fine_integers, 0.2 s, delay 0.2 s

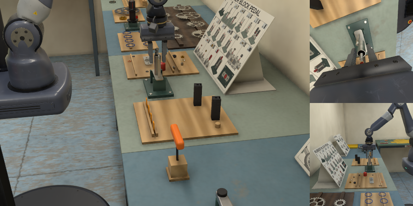R 483 18 966, 0 0 -100, -100 0 0, 33. Base. Camera 295 -1205 1456, 13 87 -47, 99 -15 -2
48286,1796,96644,-22214,22170,46,3298,0,0,0

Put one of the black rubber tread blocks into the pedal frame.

48269,1742,96934,-22213,22165,42,3438,7,-1,-1
